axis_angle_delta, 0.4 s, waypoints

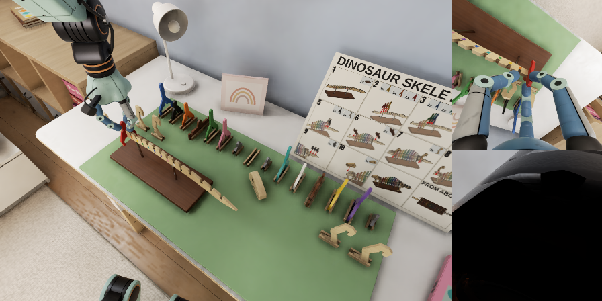R 432 132 143, -5 -2 -100, 32 95 -3, 18, tips 0 -23 146, 13 6 149, -12 7 148. Base. Camera 69 -253 600, 60 18 -78, 29 -96 0

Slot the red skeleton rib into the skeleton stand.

position: 0.0 0.0 0.0; gripper: 2.1; thumb: 0.0 -0.2 0.0; index: 0.2 0.1 0.0; middle: -0.2 0.1 0.0
base: 0.0 0.0 0.0
